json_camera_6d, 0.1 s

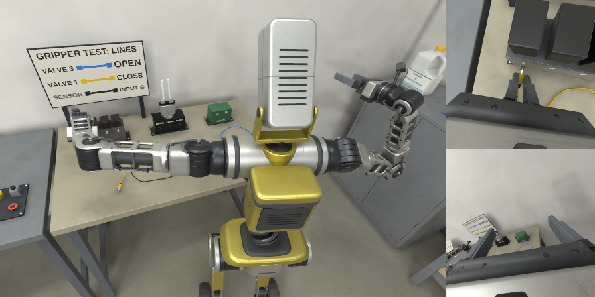R 431 -248 913, -56 -54 63, 80 -14 59, 110. L -600 -21 1146, -37 39 84, 90 -7 42, 11. Base. Camera 860, 7 -73 -68
{"right": {"position": [0.431, -0.248, 0.913], "rotation": [0.227, -0.827, -0.514, 0.798, -0.144, 0.586], "gripper": 0.110}, "left": {"position": [-0.600, -0.021, 1.146], "rotation": [-0.222, -0.919, 0.326, 0.903, -0.068, 0.424], "gripper": 0.011}, "base": [0.000, 0.000, 0.000]}

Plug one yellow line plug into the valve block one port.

{"right": {"position": [0.431, -0.248, 0.913], "rotation": [0.227, -0.827, -0.514, 0.798, -0.145, 0.585], "gripper": 0.110}, "left": {"position": [-0.603, -0.027, 1.151], "rotation": [-0.222, -0.920, 0.324, 0.902, -0.067, 0.426], "gripper": 0.000}, "base": [0.000, 0.000, 0.000]}
